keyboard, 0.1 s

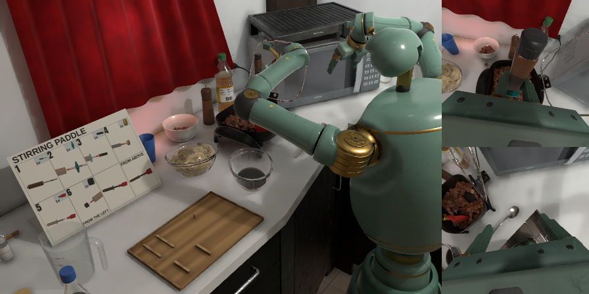R 406 607 1544, -21 87 45, 91 1 41, 98. L 91 610 1510, -55 55 63, 75 0 66, 26. Base. Camera 1801, -4 51 86, 100 8 0

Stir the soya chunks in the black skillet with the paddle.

L> a7 s1 e4 x26
